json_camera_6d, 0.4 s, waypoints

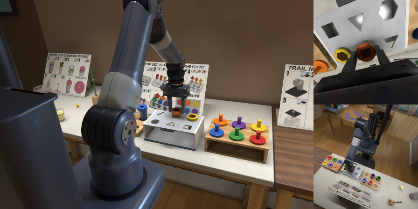R 92 24 1025, 6 90 43, -91 -13 40, 51. Base. Camera 596, -6 -90 -43
{"arm": {"position": [0.092, 0.024, 1.025], "rotation": [-0.413, 0.418, -0.809, -0.909, -0.132, 0.395], "gripper": 0.051}, "base": [0.000, 0.000, 0.000]}

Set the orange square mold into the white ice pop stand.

{"arm": {"position": [0.095, 0.043, 1.035], "rotation": [-0.404, 0.420, -0.812, -0.912, -0.121, 0.391], "gripper": 0.039}, "base": [0.000, 0.000, 0.000]}
